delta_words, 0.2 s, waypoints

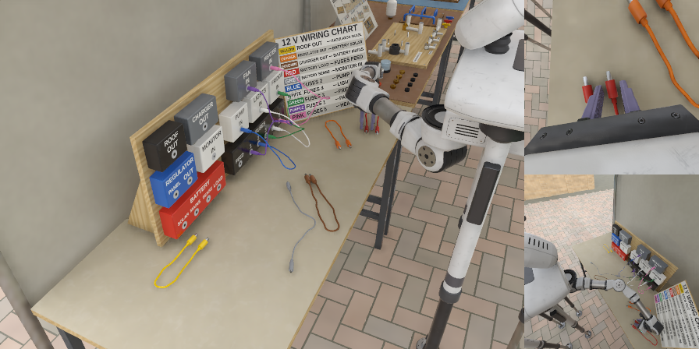R 376 1034 1634, -9 89 -45, -98 0 19, 30. Base. Camera 1051, -3 61 79, 100 4 0

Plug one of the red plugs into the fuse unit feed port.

R down 1
